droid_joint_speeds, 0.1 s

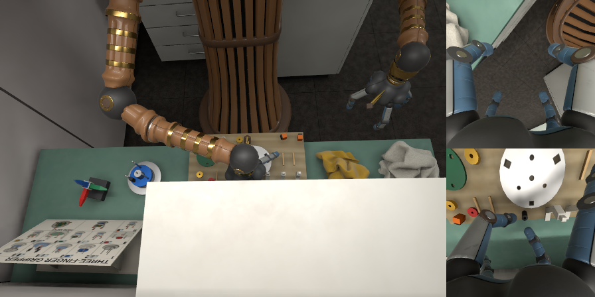R joints 23 57 -91 93 57 -91 29, 620 23 87, -1 -1 -100, 76 65 -1, 30, tips 0 -25 179, 146 0 158, 0 25 179, -143 0 160. L joints -59 -55 67 130 50 -97 104, 341 501 108, 0 0 -100, -1 -100 0, 150, tips 0 85 179, 85 0 179, 0 -84 179, -84 0 179. Torso joints 498. Base. Camera 861 50 1125, -33 -10 -94, -1 99 -10

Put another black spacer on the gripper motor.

[-0.05, -0.02, 0.02, -0.03, -0.05, 0.03, 0.05, 0.85, 0.000, 0.000, 0.000, 0.000, 0.000, 0.000, 0.000, 0.000, 0.000, 0.000, 0.000, 0.000, 0.00, 0.00, 0.00, 0.01, 0.00, -0.01, 0.01, 0.23, 0.000, 0.000, 0.000, 0.000, 0.000, 0.000, 0.000, 0.000, 0.000, 0.000, 0.000, 0.000, -0.001, 0.000, 0.000, 0.00]
